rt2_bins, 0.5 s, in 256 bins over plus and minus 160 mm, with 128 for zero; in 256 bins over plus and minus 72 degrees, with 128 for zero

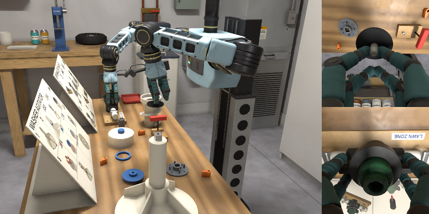R 496 -119 87, 0 0 -100, 0 100 0, 83, tips 19 -50 132, 19 49 132, -19 48 132, -19 -48 132. L 372 319 230, -21 0 -98, 0 -100 0, 7, tips 19 9 130, 19 -14 131, -19 -7 130, -19 4 130. Base. Camera 636 1230 568, -26 -89 -37, -96 27 2

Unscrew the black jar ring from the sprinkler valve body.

0 128 128 128 128 128 128 61 128 130 127 128 129 128 128 128 128 128 127 128 128 128 128 128 128 128 255 128 128 128 128 128 128 128 128 128 128 128 128 128 128 128
